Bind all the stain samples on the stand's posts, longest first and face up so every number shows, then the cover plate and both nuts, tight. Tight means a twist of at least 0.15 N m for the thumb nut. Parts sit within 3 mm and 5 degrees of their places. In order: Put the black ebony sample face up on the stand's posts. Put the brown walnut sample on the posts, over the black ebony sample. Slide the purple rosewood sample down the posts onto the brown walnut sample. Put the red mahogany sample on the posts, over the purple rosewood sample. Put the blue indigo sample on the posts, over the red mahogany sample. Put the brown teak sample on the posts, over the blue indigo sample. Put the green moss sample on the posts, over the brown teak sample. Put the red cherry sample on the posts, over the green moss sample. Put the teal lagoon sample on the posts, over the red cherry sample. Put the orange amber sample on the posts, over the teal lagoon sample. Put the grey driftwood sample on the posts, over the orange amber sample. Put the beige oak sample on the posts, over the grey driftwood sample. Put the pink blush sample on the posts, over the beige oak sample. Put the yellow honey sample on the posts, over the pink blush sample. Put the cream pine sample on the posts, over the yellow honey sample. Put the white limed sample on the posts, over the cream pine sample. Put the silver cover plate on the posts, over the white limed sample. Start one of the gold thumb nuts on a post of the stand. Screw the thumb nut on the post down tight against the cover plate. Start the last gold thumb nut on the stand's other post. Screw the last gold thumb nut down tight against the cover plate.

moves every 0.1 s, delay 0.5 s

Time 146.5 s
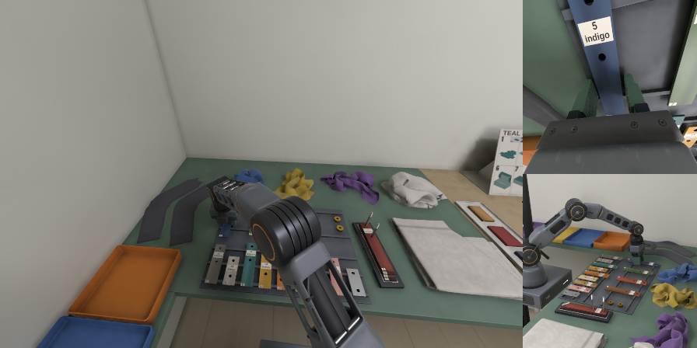C536 R468654378501599513600500491044e511572307

hold
R500500500500500500494
hold
hold
hold
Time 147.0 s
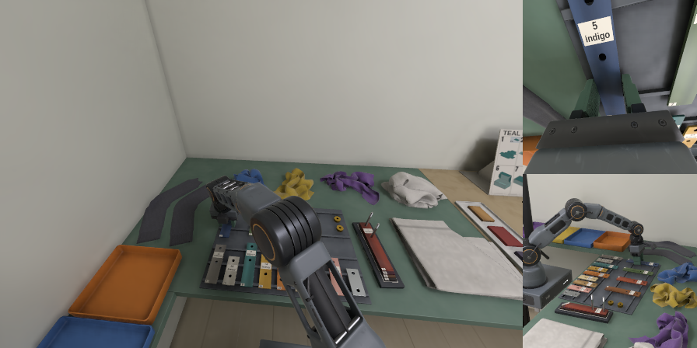C536 R468654378501599513600500491035e511572307

R500494500
R500488500
R501481500
R505477500
R515475497
R525476494
R537481491
R547487490499499499500
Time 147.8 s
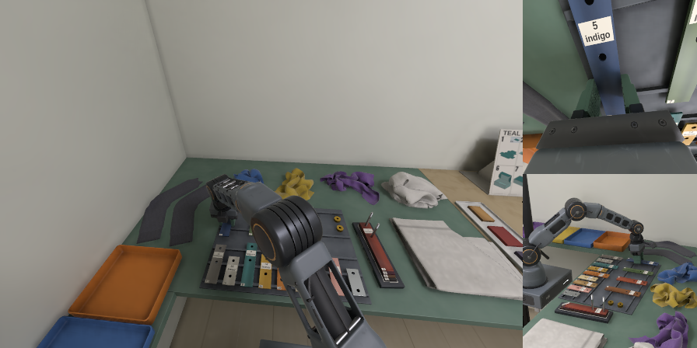C536 R468652378501599513600500491035e512571306

R552491489
R552493489500499500500
R552495489500499500500
R552496489
R552496488
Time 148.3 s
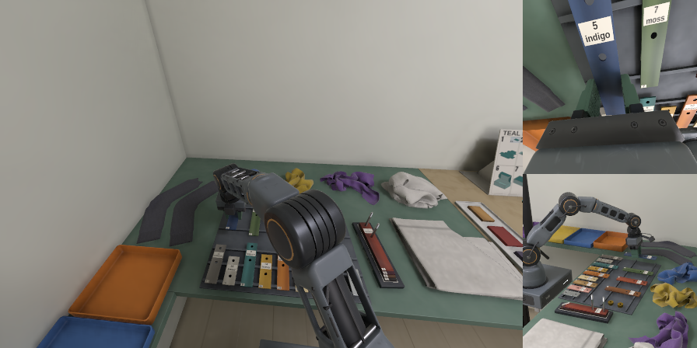C536 R479640376501599513600501491035e519562301

R552495487500499499500
R552494487
R552493488500499500500
R551493489
R550494490
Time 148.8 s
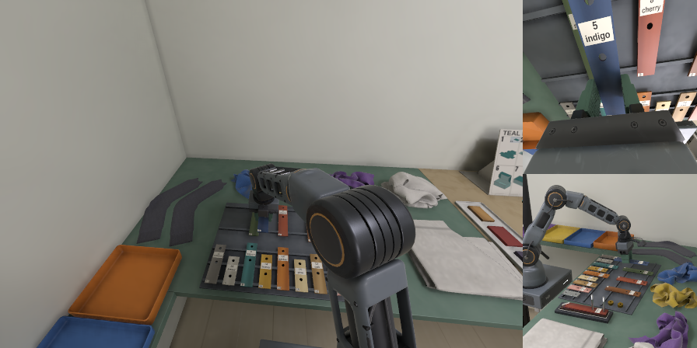C536 R506637370500599513600501493035e532552292

R549494491499499499500
R549494490
R550493489500499499500
R552492488
R552493487500499500500
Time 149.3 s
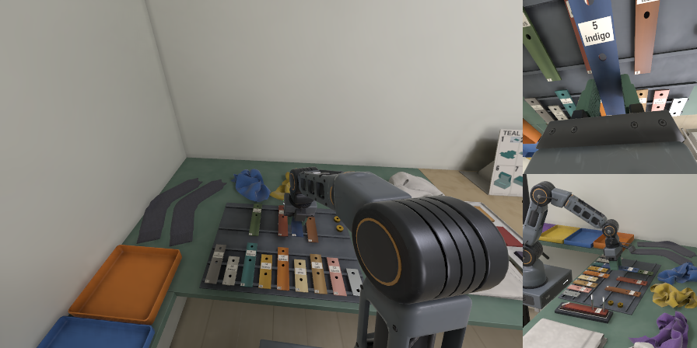C536 R533634364500599513600501495035e542546282

R551495487500499500500
R551496489
R551497492500499499500
R547499492
R542501490
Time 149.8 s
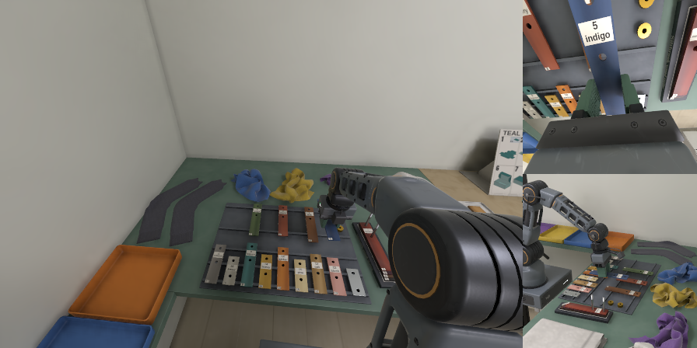C536 R560630358500599513600500496035e548545276

R535501491
R529502493
R519505495
R510507497
R503507499
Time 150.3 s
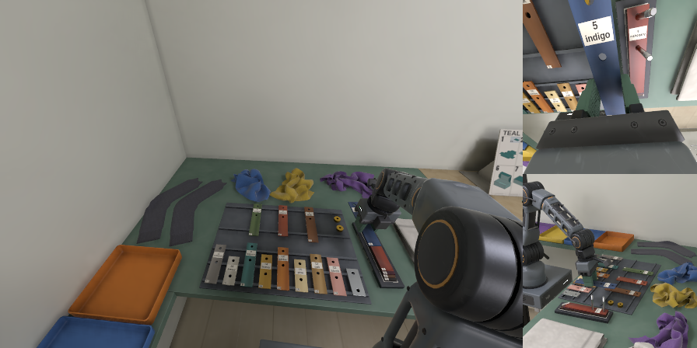C536 R586628352499599513600501498035e554545275

R500505500
hold
R500501500
hold
R500500500
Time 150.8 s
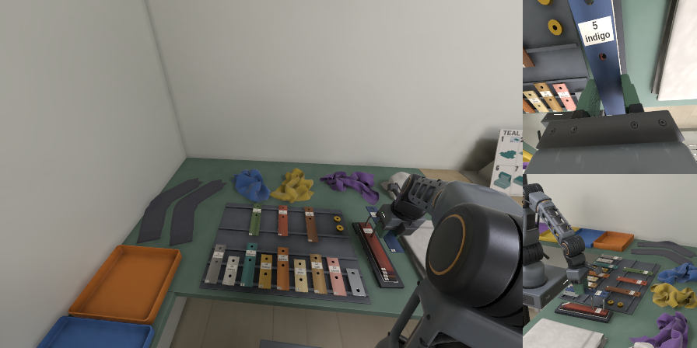C536 R599631348500599513600500498035e559546276

hold
R500500499
R500501498
R500502498
R500503499
R500504500
R500505500
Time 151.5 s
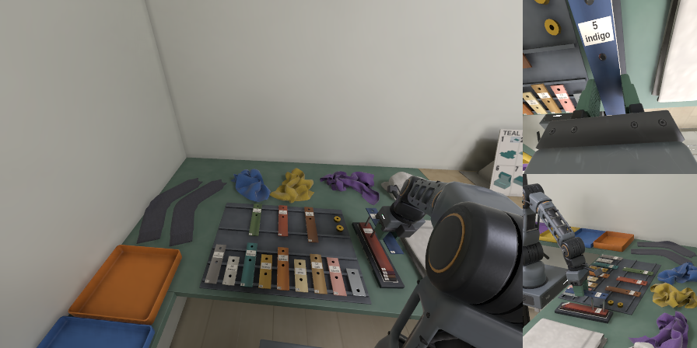C536 R599632348500599513600500498035e559546277

R500506500
R500507501
R500507501
R500506500
R501504500
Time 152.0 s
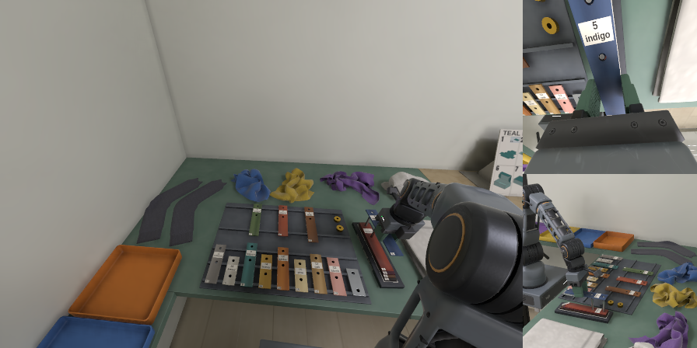C536 R599633347500599513600500498035e559546277

R501502500
hold
hold
R500502499
R500503499
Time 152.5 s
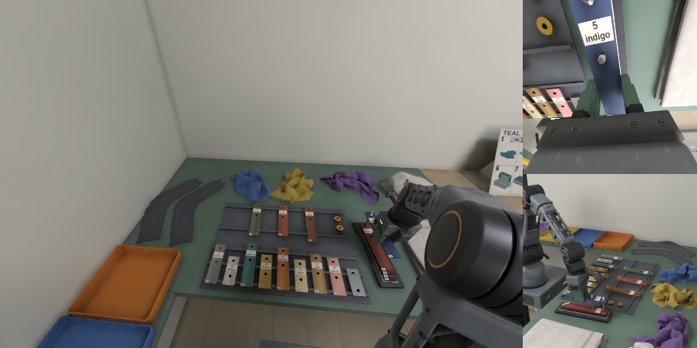C536 R599637348500599513600500498035e560547278

R500503500
hold
R499502500
R499503500
R499503499
hold
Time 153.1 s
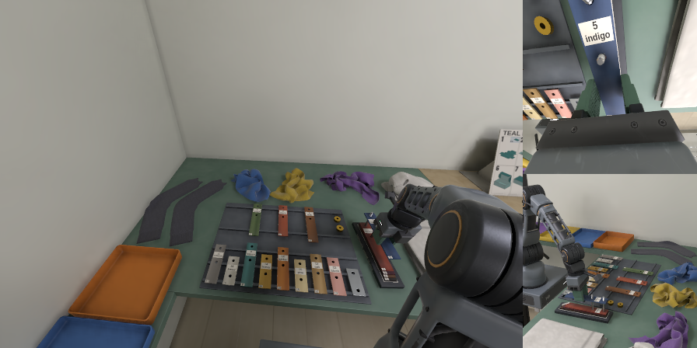C536 R599638347500599513600500498035e560547278

hold
hold
hold
R500500500
R500501501
hold
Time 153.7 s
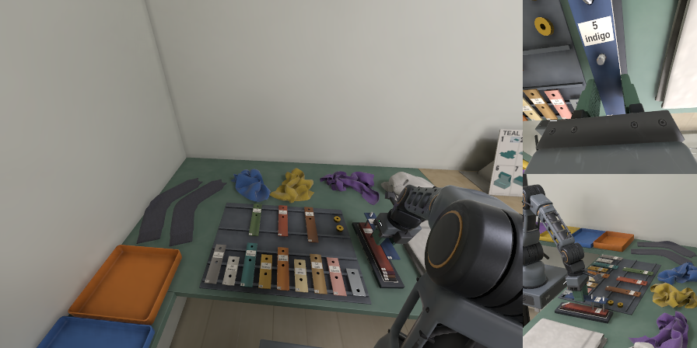C536 R599638347500599514600500498035e560547278

R500501500
hold
hold
hold
R500502499
R500505499
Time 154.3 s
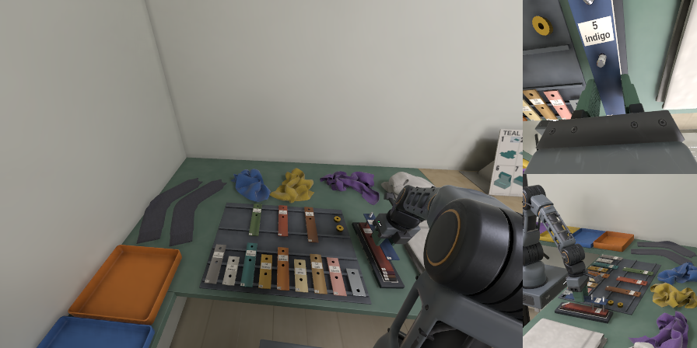C536 R599639347500599513600500498035e560547279

R500508499
R500510499
R500513499
R500515499
R500514499
R500511499
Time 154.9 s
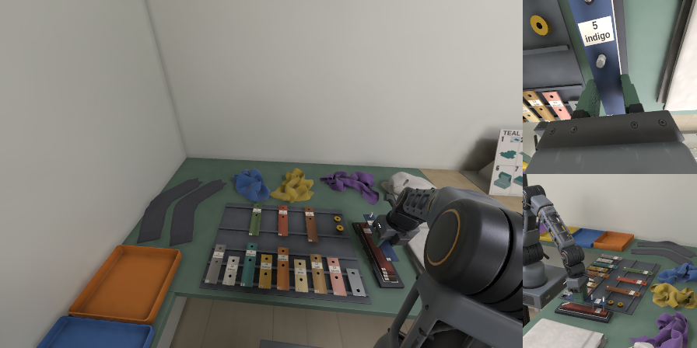C536 R599640347500599513600500498035e560547279

R500509499
R500506500
hold
R500500500499500500500
hold
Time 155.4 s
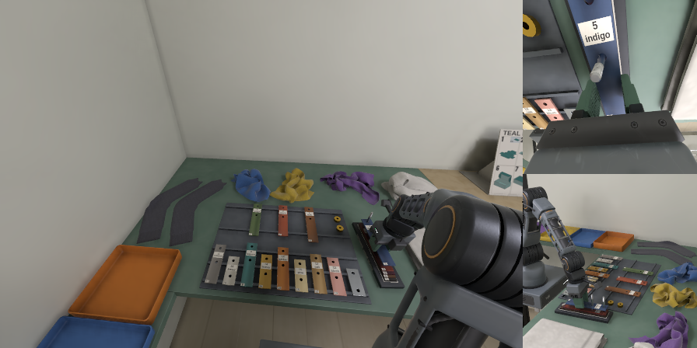C536 R599647347500599514600500498035e562548282

R500500500
R500500500500500500514
R500500500500500500509
hold
hold
hold
